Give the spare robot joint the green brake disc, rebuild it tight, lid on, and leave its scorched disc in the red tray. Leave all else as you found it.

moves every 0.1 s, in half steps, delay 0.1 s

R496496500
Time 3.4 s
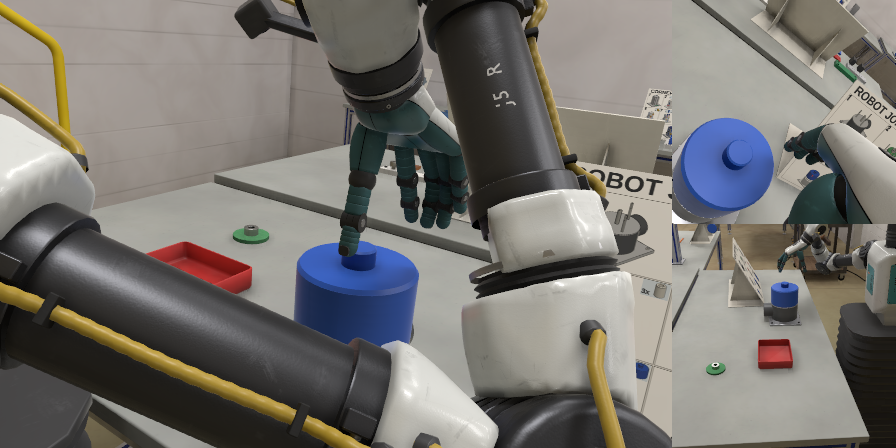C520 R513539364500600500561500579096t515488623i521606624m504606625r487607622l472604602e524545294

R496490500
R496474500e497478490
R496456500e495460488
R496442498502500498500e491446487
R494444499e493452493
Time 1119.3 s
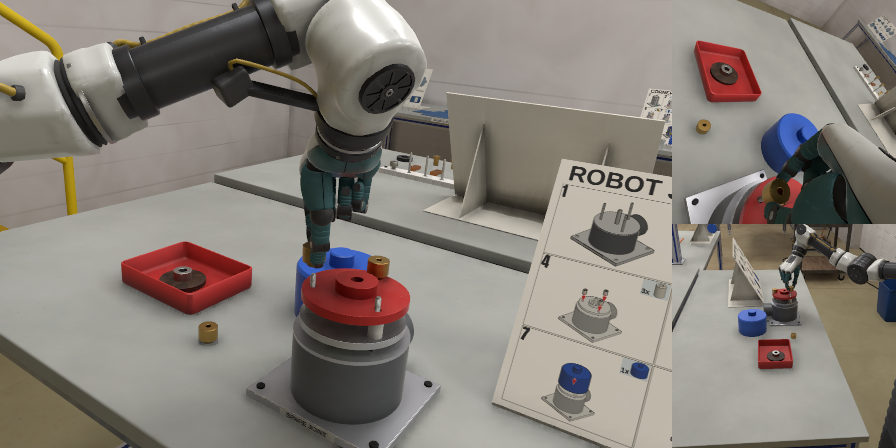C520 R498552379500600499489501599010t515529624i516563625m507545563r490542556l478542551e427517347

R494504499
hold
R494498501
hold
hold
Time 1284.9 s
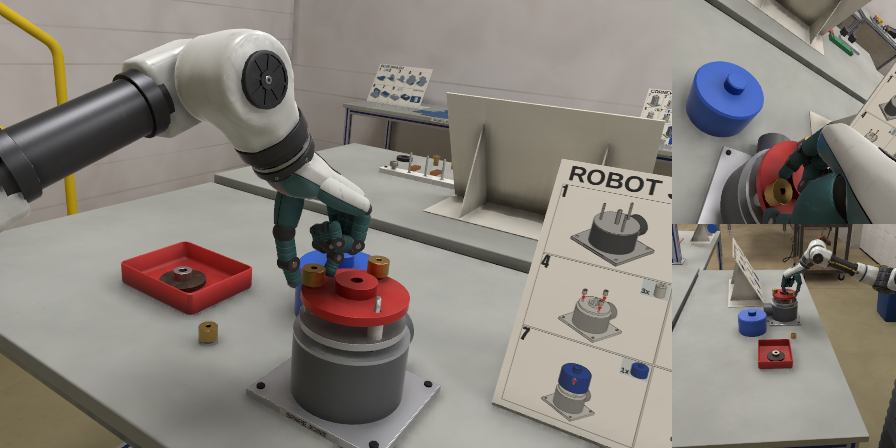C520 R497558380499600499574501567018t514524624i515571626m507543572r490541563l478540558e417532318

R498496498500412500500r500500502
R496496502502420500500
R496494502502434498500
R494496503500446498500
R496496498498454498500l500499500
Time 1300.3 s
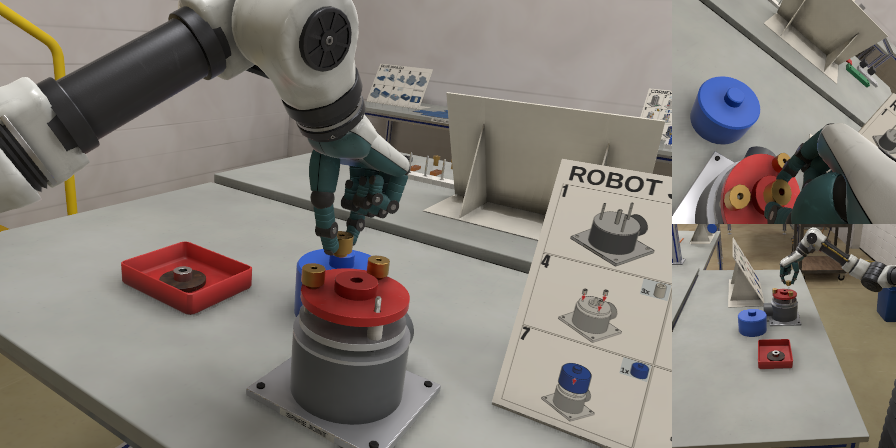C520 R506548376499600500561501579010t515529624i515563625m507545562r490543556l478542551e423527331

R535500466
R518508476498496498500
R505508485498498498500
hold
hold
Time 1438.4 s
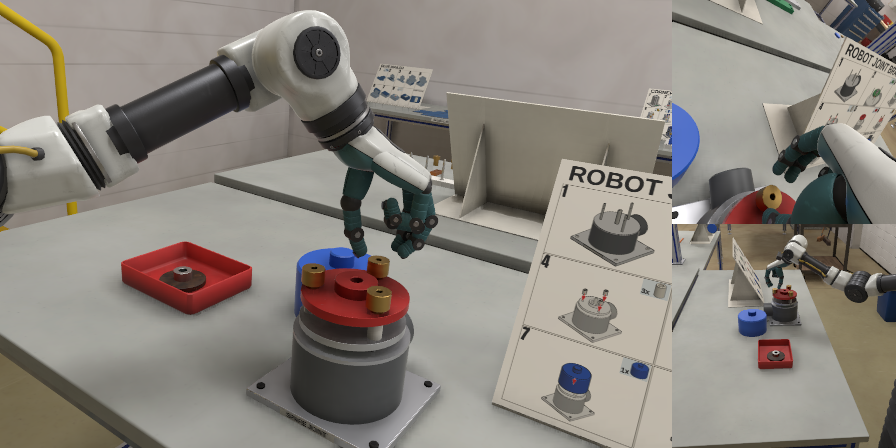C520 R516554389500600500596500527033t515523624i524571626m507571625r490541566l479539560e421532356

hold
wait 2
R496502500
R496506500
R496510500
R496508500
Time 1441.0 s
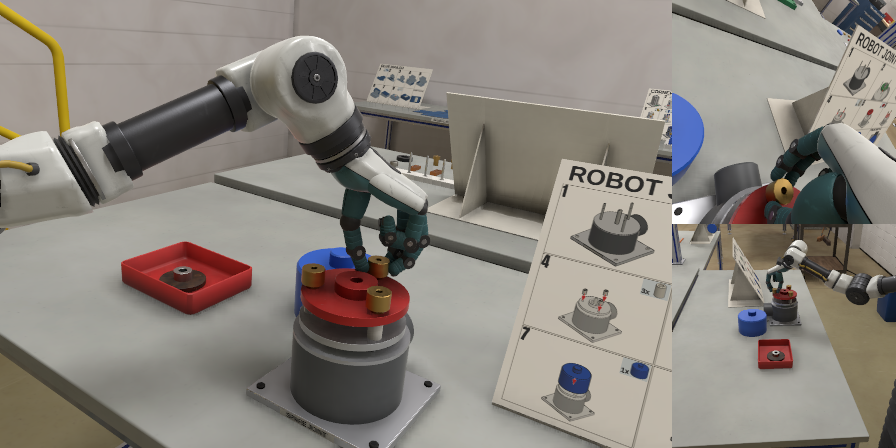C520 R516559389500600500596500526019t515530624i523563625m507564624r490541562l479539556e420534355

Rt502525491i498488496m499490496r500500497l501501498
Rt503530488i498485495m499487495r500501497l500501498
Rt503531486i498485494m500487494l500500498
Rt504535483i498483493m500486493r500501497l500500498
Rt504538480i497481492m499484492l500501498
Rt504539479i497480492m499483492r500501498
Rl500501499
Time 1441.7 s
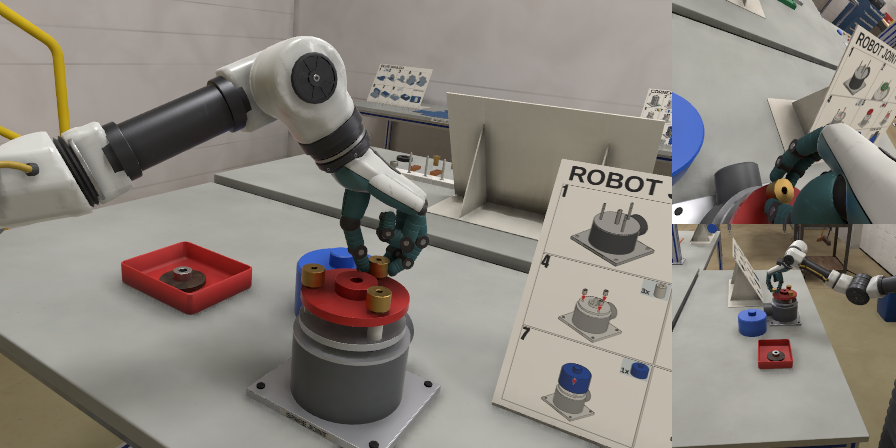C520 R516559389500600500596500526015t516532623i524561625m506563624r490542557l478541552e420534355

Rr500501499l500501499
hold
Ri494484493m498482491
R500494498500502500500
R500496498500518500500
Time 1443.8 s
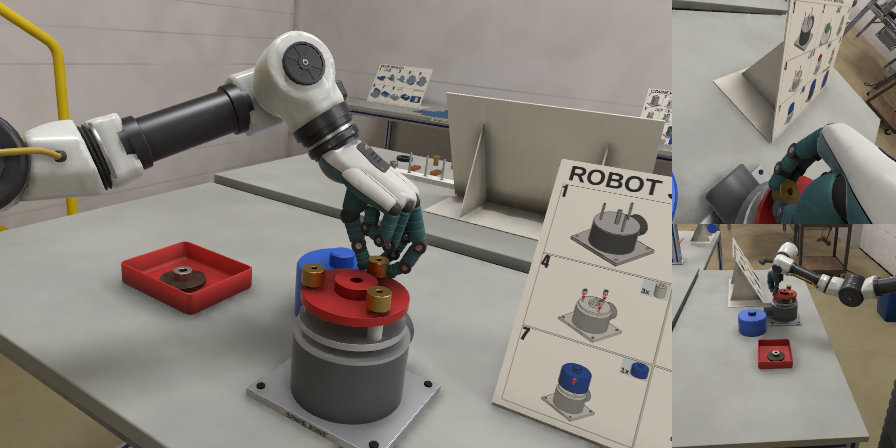C520 R516559390500600501596500471010t509534622i523552622m503566625r490543556l478542551e418532368

R500496478498516500500
R500496478
Ri497491495m506477488
hold
Rt510536481i497490494m506481491
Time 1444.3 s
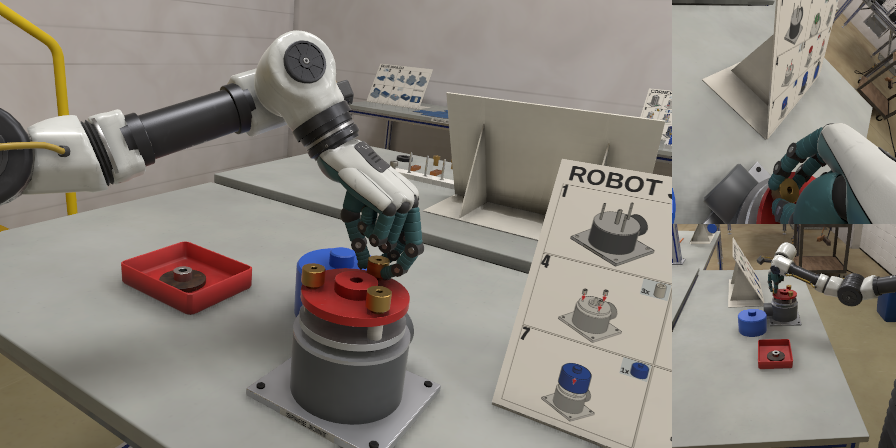C520 R516559390500600502593500464008t510535622i524553622m498564624r490543556l478542551e418531370

R500496478498502500500t507528487i498492496m506485493
R500496482498490500500t503510497i499497499m502495498
R501496486496478500500t500499500i500501500m498500500
R501496486496480500500t500497500i500503500m498502500
Rt500496499i500505500m497505500
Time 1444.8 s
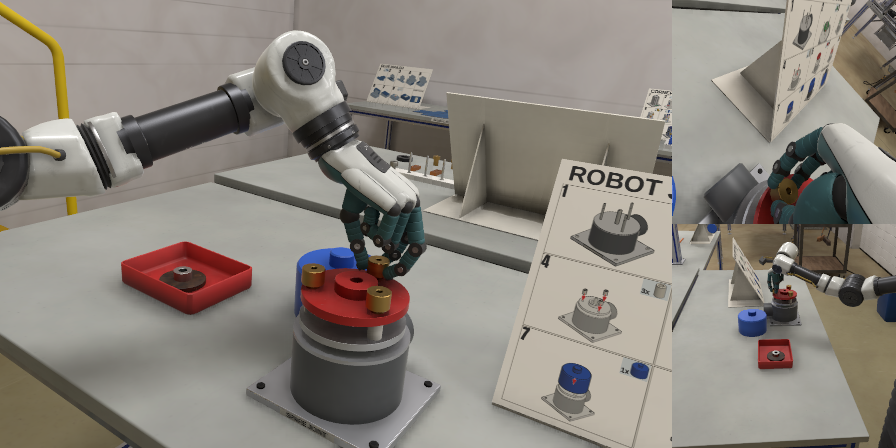C520 R516559390500600501596500473012t510532623i525553622m499565624r490543556l478542551e418532368

Rt502491500i501515502m501510500r500499502l501498502
Rt504490501i498516502m504506500r500498506l500499503
Rt505492502i498515502m507501501r500499505l501498506
Rt503498502i498506502r500499503l500499503
Ri500499501m503498501r500500502l501498503
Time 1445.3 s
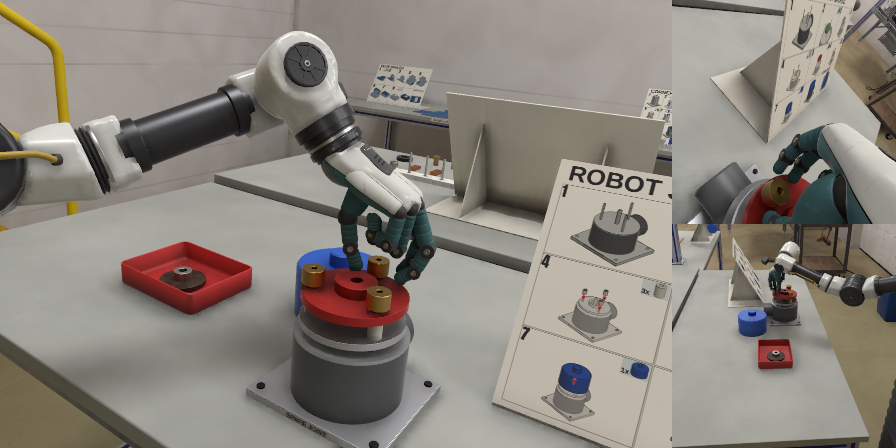C520 R517559387500600500597500475038t515520624i524573625m504572625r490541561l479540555e419532366

Rt500503500m502499500r500500502l500499503
Rr500500502
R496498500r500500502l500500502
Rr500500502
R496496502r500500502
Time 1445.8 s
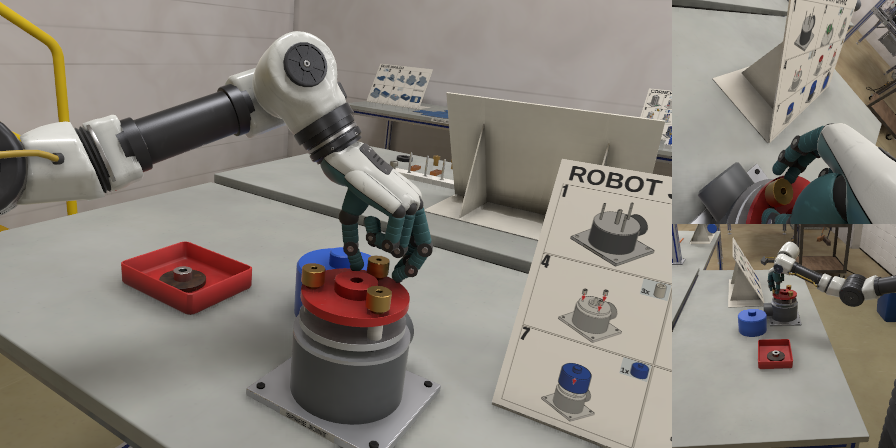C520 R516559388500600500597500475033t515523624i524571626m506571625r490541564l478539559e418532367

hold
hold
hold
R496498498
R496498498502496500500
R498498498502470500500
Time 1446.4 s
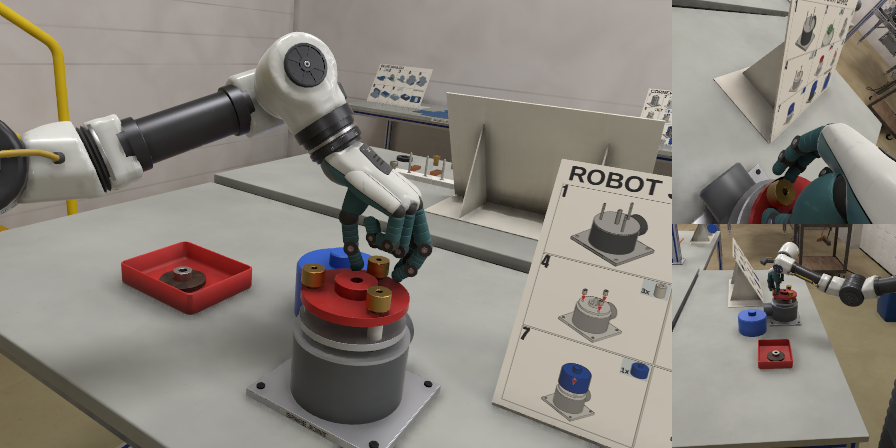C520 R516559389500600500597500475033t515523624i524571626m506571625r490541566l479539559e418532367

R498496498500442498500
R498494496500426498500
R496494496500428500500
R496494498500452500500
R496494500500478500500
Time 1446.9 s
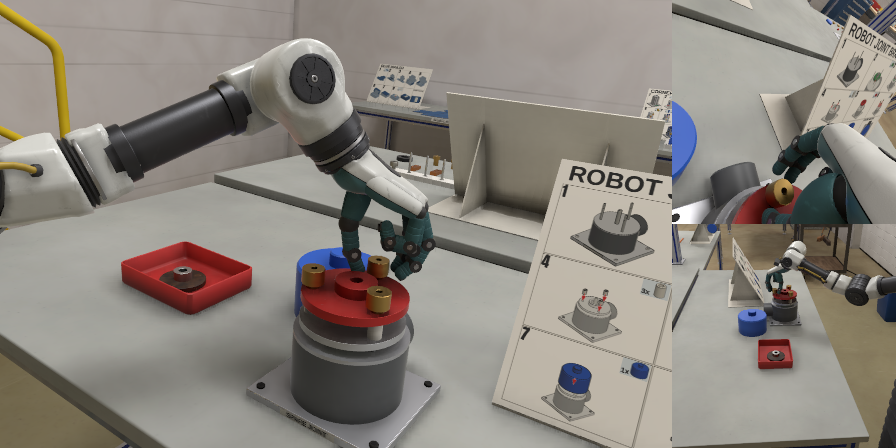C520 R516560388500600500597500524033t515523624i524571626m506571625r490541566l479539559e420535357

hold
hold
hold
R496496498
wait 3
R496496498
hold
hold
R496494496t500504500i500493500m500495500
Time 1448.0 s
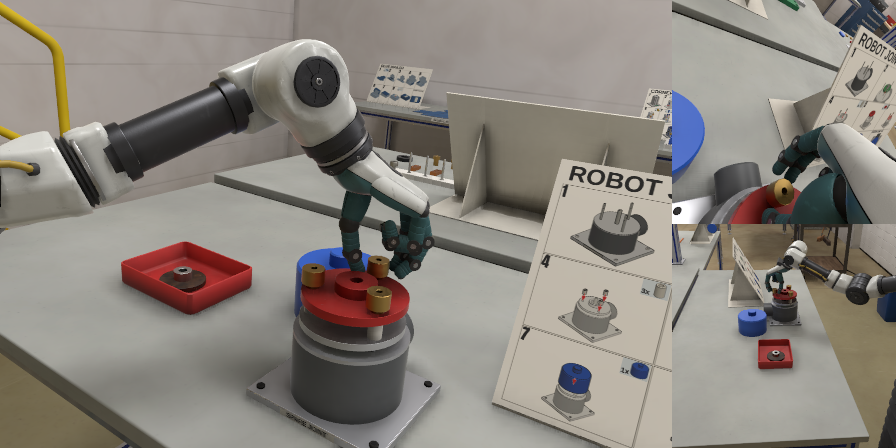C520 R516559388500600500596500528033t515523624i524571626m506571625r490541566l479539559e420534355

R497492494
Ri500493500m500495500
Rt500504500m500496500
hold
Rt499500500m500499500
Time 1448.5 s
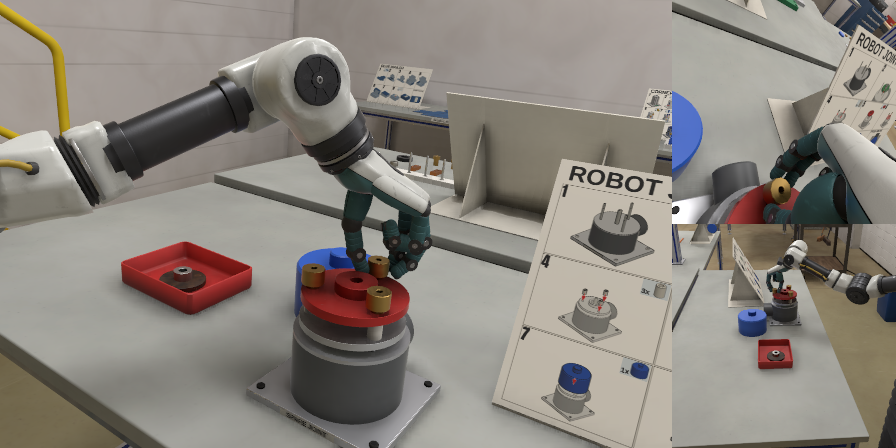C520 R516559388500600500596500528021t515528624i524563626m506564625r490541566l478539559e420534355

Rt500504499i499495499m500498499r500500499
Rt501509498i499495498m500495498r500500497l501501498
Rt501511497i499494498m500494498l501501497
Ri499493498r500500497
Ri499492498r500500497l501500498
R496494500t502515496i498489497m499494498r500500497l500500498
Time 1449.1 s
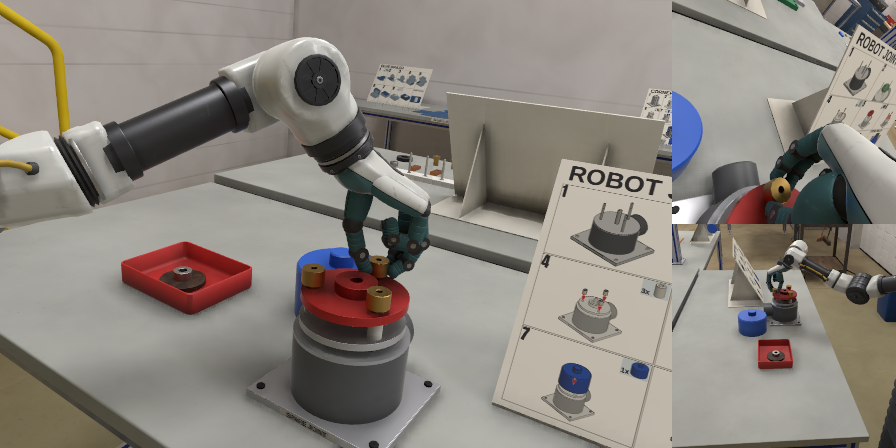C520 R516559388500600500596500528015t515531624i524561625m506560624r490541563l479540557e420534355

Rt503526490i497484494m499489495r500500497l500500498
Rt504530488i497482493m499488494r500500497l500500498
Rt504531487i497481493m499487494l500501498
Rr500501498l500501498
Rl500501498
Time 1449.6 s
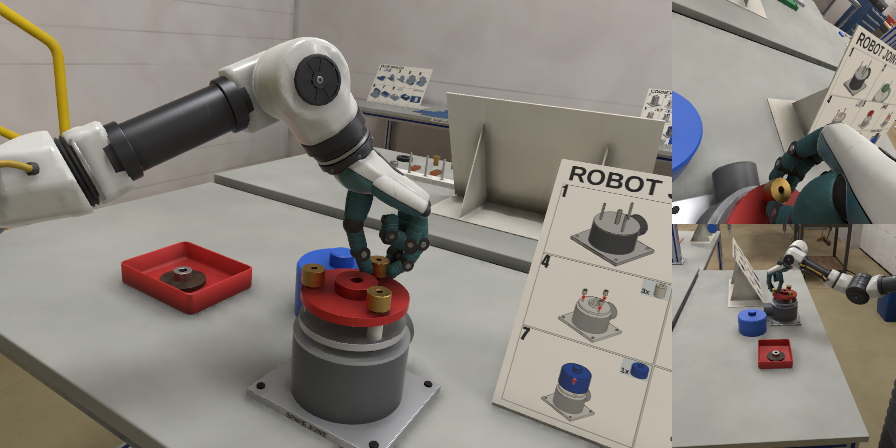C520 R516559388500600500596500528013t514532624i524560626m505558624r490541558l479540553e420534355

Ri496481492r499501498
Rt505534484i496479491m501487493l500501499
Rt506538480i495476489m501485492r499501499l500501499
R494496501502502500500t505532485i496480491m501488494
R492496503502518500500t504536482i493478490m499486492r500501499
R492496503500536500500t505540479i492476489m498484491
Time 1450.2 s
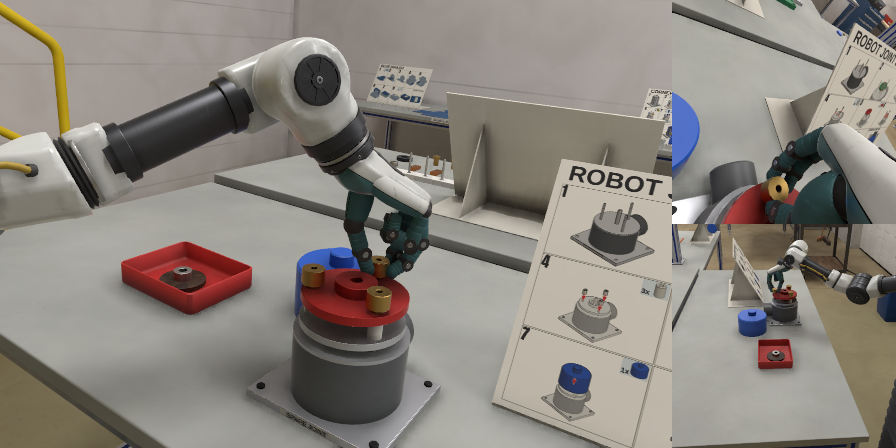C520 R517559387500600500597500526012t515532624i527560626m507558624r490542556l478542551e420534354

R492496503500548500500t506541477i493474488m498482490
R492496503500550500500t508541478
R492496501500552502500t511540478i494475488
R494494501500548502500
R494494501500532500500i492474486m502487492
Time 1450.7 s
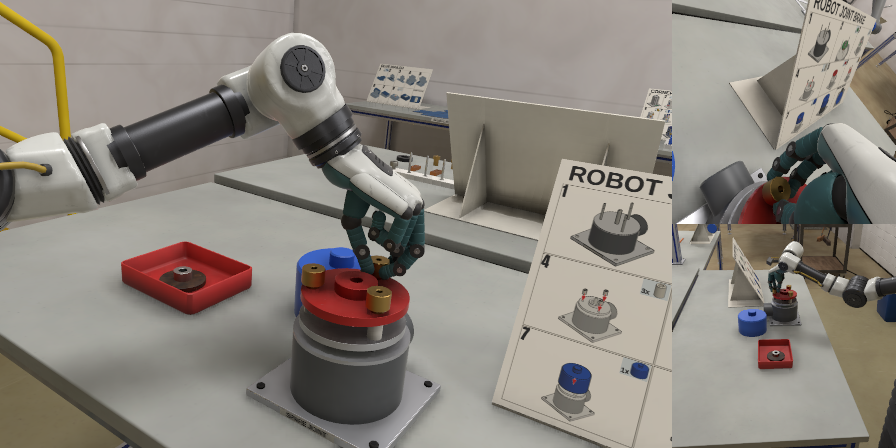C520 R516559387500600501599500486007t508536622i526559626m503555623r490543556l478542551e419535362

hold
Rt517536480i492472486m500485492
Rt510526485i493475489m496485493
Rm496483492
R489494509i494476489m496482491
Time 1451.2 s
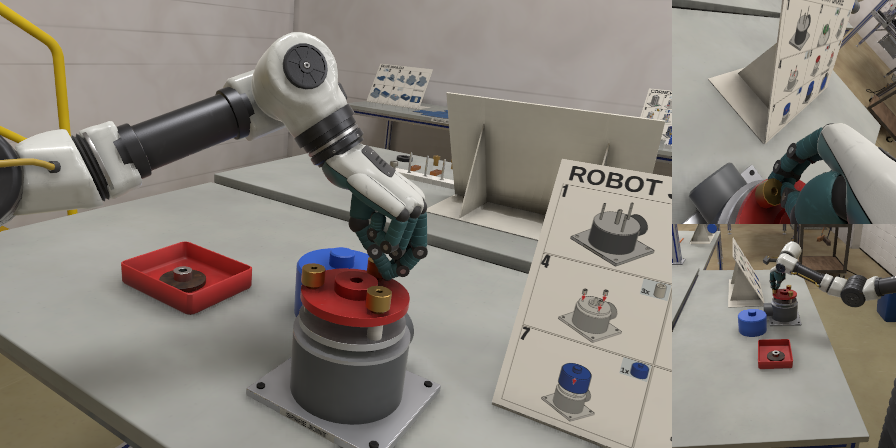C520 R517559386501600500597499476000t510552617i524555625m508555623r490543556l478542551e418534364

R488498505t511523485i494476488m498479489
R490500501t511524485i494475488
R490498499
R490490499m499478488
R488482499t511525484i494475488
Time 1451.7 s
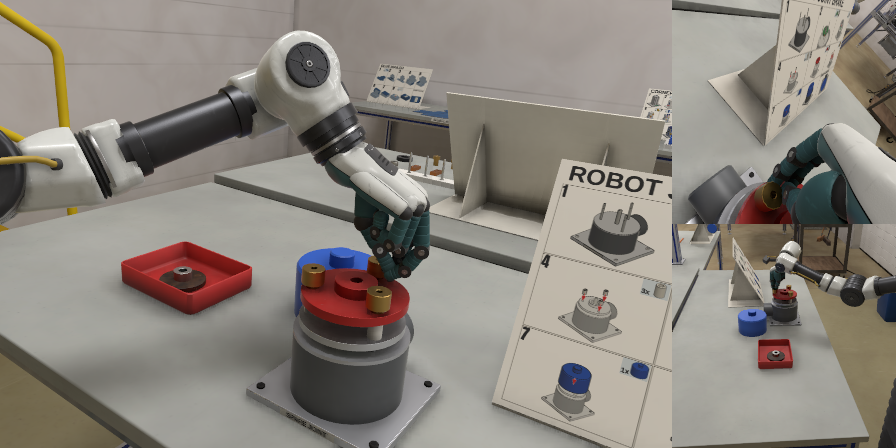C520 R518558386501600501597499476000t509552618i524553626m506555624r490543556l478542551e419533364

R486472499500500502500t511526483m499478488
R484464502i493475487
R484466502t510527482m498478488
R486478503
R496496498500500500500i498493495m498478487
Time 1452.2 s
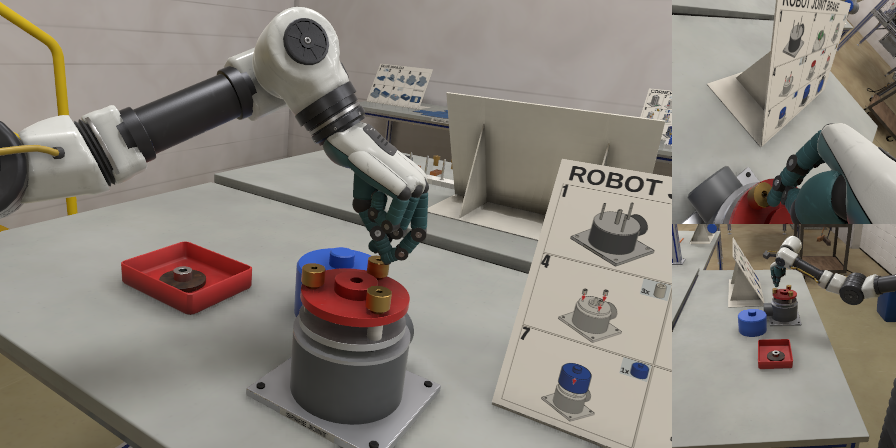C520 R516553386500600501597500476000t510551619i520536619m506554624r490543556l478542551e419531365

Rt511528481i498494496
R502504498
hold
hold
R494494501500488498500
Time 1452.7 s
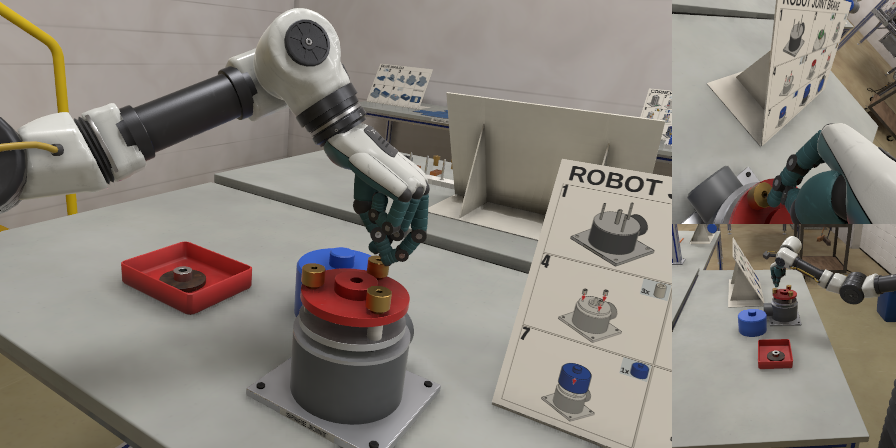C520 R517554386500600501597501476000t510551619i520537619m507554625r490543556l478542551e420531365

R494494503500476498500t509521487i500499499m498483490r500500501l500500501
R494494505500470500500t507500499i503513504m499498497r500499504l501499503
R496494504500470500500t505477505i504528506m500513500r500498508l501498507
R495496507500470500500t505472506i504530506m500517501r500499505l500499506
R494494505500470500500i503526504m500514501r500499503l500499503
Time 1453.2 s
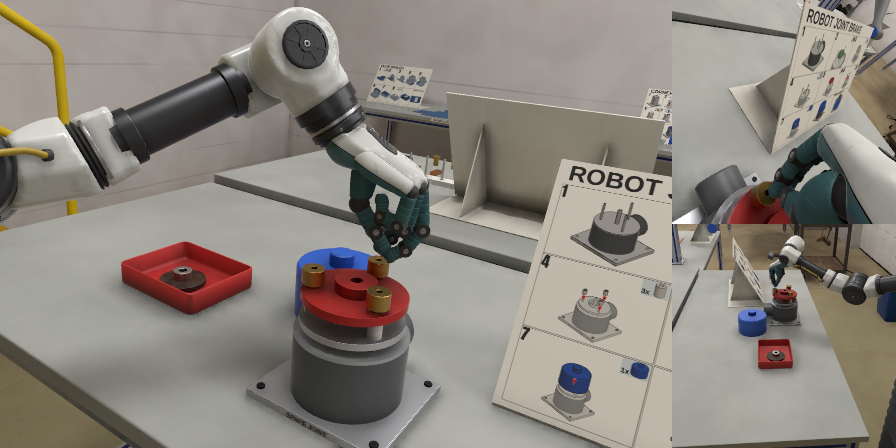C520 R516554387500600500600500496000t512545620i522552623m506560624r490541561l479540556e420532361

R494492505500470500500i501511501r500500502l500500502
R494492505500470500500r500499504l500499502
R494494505500470500500r500499503
R494494505502472500500
R494496505502482500500
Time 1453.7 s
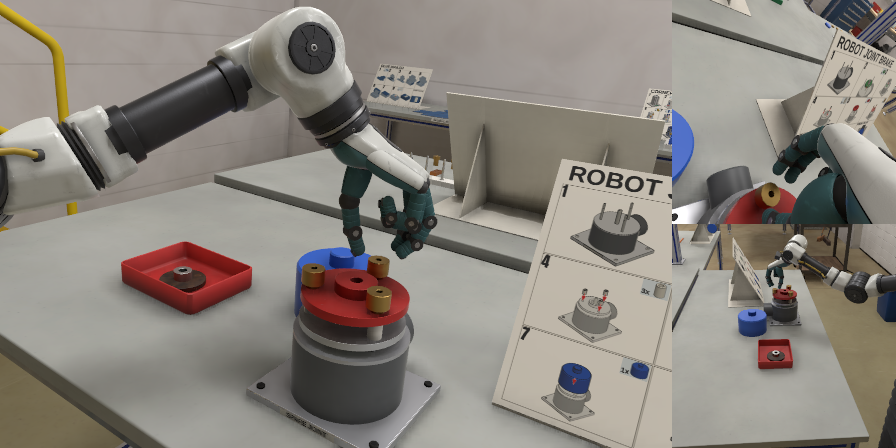C520 R516553388500600500598500522033t515523625i524571625m506571625r490540566l479539559e421532357

hold
R496496498500498498500
hold
hold
hold
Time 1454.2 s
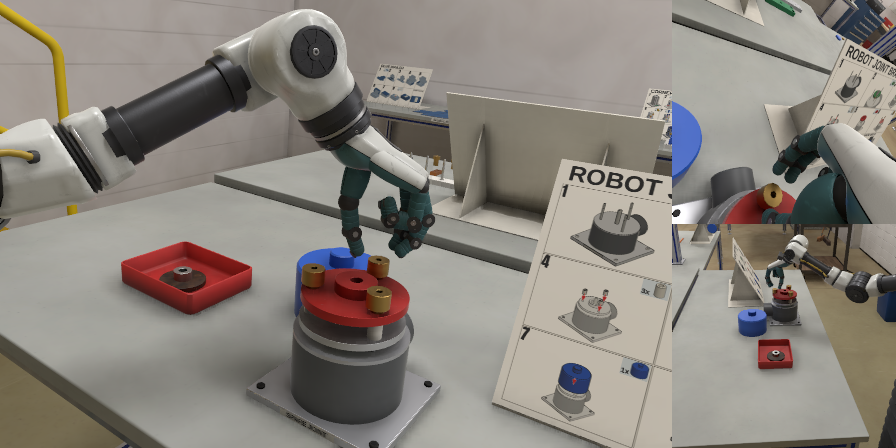C520 R516553389500600500596500528033t515523625i524571625m506571625r490540566l479539559e421533355

hold
R496500500
R496504500
R496510500
R496510498
R496510498
R498508500
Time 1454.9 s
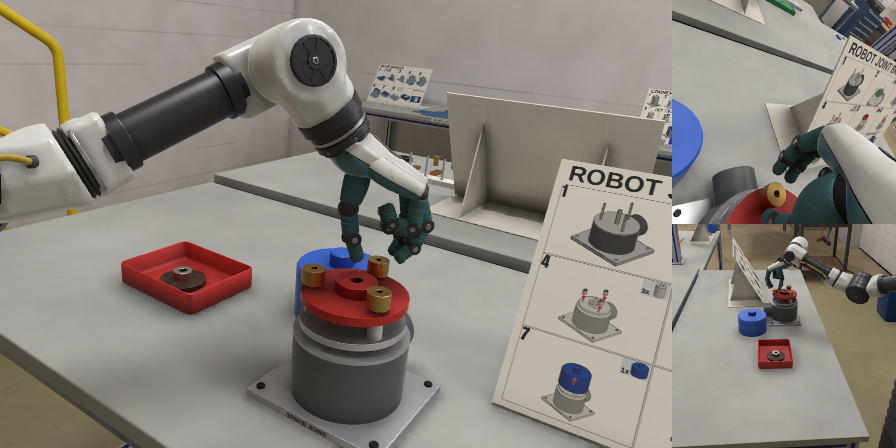C520 R516555389500600501596500528033t515523625i524571625m506571625r490540566l479539559e420534355

R498506500
R496506500
R496508500
R496506500
R496504500
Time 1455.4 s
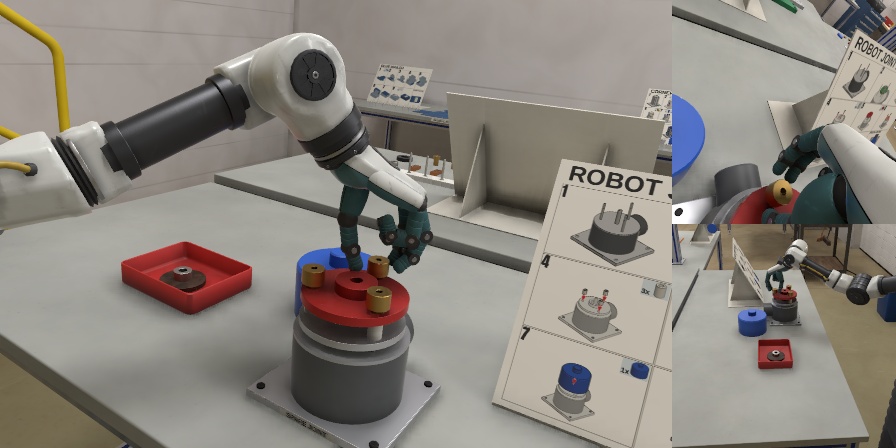C520 R516558389500600501596500528033t515523625i524571625m506571625r490540566l479539559e420535354

hold
hold
hold
Rt500506500i500495500m500495500
R498494498
R498494496t500506500i500494500m500495500
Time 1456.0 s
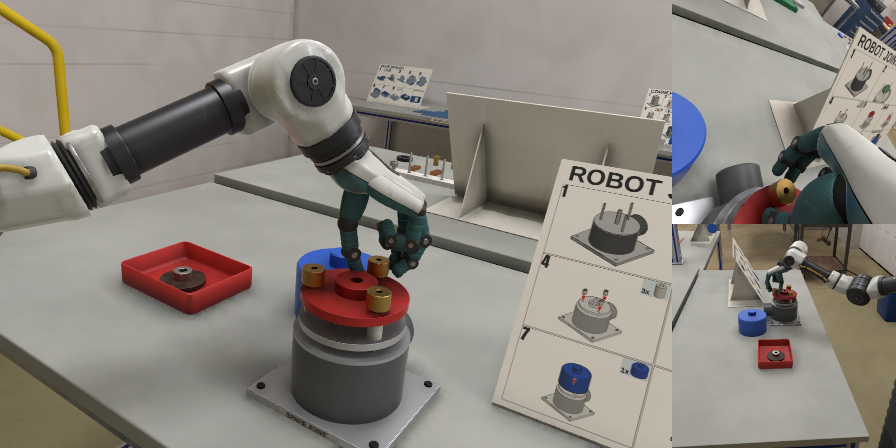C520 R516559389500600501596500528028t515525625i524568626m506569625r490540566l479539559e420535354

Rt500502500i500499500m500499500
R498496498t501506498i499497499m500498499r500500499l500500499
Rt501510497i499496499m500497499r500500497l500500497
Rt501511497i499495499m500496499l501500497
R498494500500500500500t501511497m500496499r500500497
Ri500496499r500500497l501501498
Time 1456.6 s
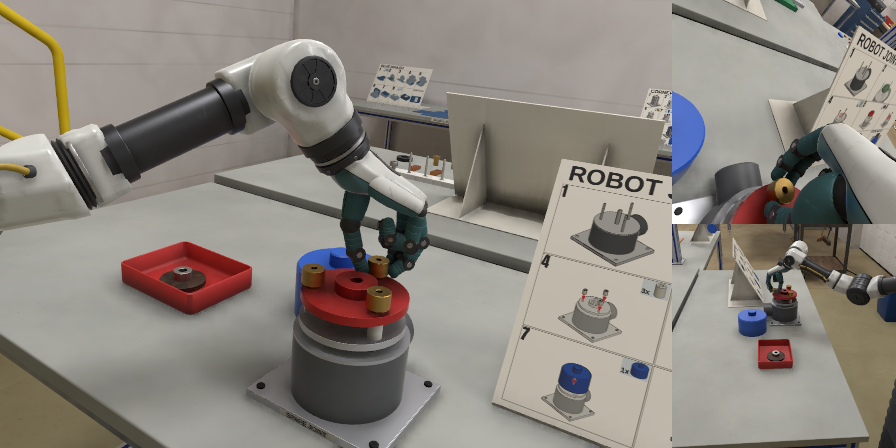C520 R516559388500600500596500528019t515530624i523563625m506564625r490540563l479539557e420535354

Rt501511497l500500498
Rr500500497l500500498
Rr500501497l500500498
Ri499496499l500501498
Rr500501498l500501498
hold
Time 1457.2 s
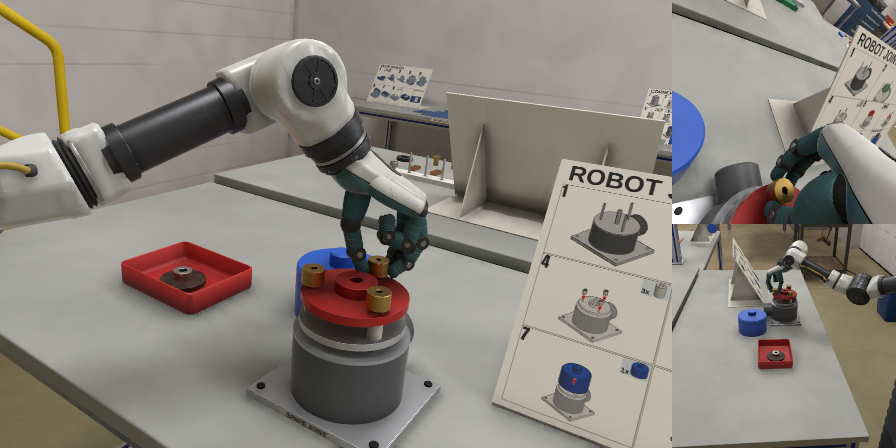C520 R516559388500600500596500528018t515530624i524563625m506563624r490541558l479540553e420534355

Rr500501498l500501499
Rt502522492i499491497m500492497r500502499
Rt504537483i498483493m499485493r500501500l500501500
Rt506544477i497479491m499481491r500501500
hold
Rt506544476i496479491r500501499l500500499
R498494500m498481490
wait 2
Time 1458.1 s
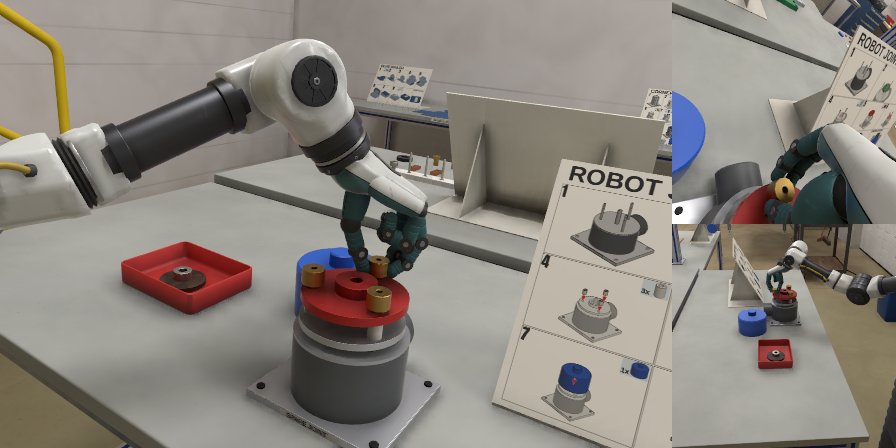C520 R516559389500600500596500528015t516532624i523562625m505562624r490543556l478541551e420534355

Rt503541477
hold
Rt500538478i498484493m503480490
R499494494500504500500
R499494492500514500500t498538478
R497494492500526500500
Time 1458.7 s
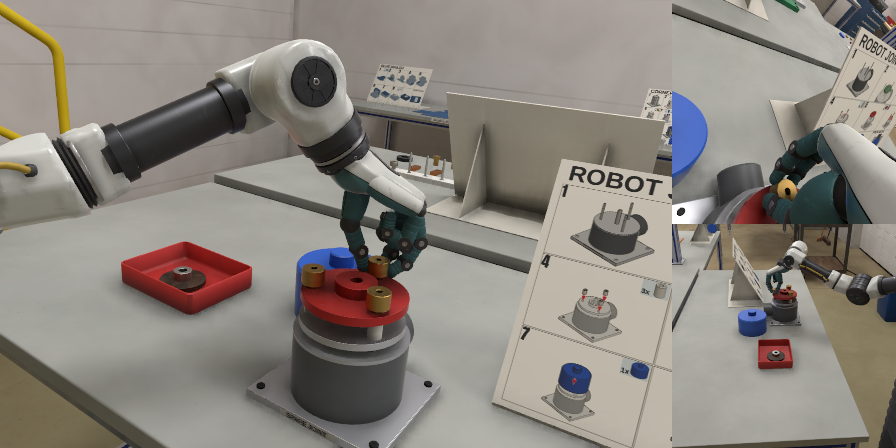C520 R516559389500600501596500528010t521535623i524558624m506562624r490543556l478541551e420535355

R497494492500534498500
R497494490498536498500
R499494490498536500500
R501494488498532500500t499538478i496485493m498477488
R501492486500522500500
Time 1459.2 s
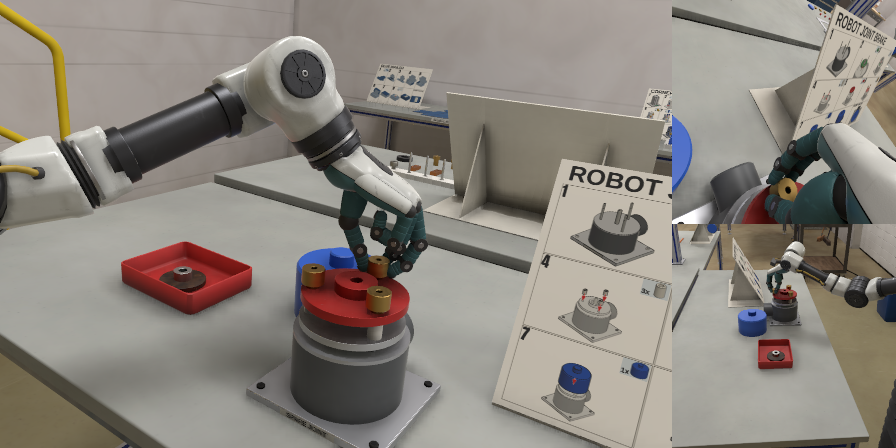C520 R516559389500600501600500503011t517535623i525557624m507565625r490543556l478541551e419536359

hold
Ri496488495m499475487
R500492484498504500500
hold
hold
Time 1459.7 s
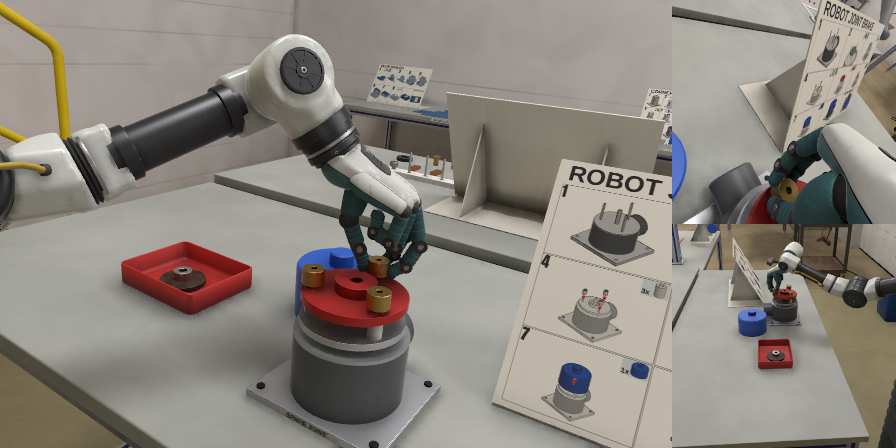C520 R516559390500600502600500495011t515535623i524556623m506565625r490543556l478541551e419535361

hold
R500492484498520500500
R500492484498538500500
R500494482498548500500
R500494480498546500500t506539478m498474486
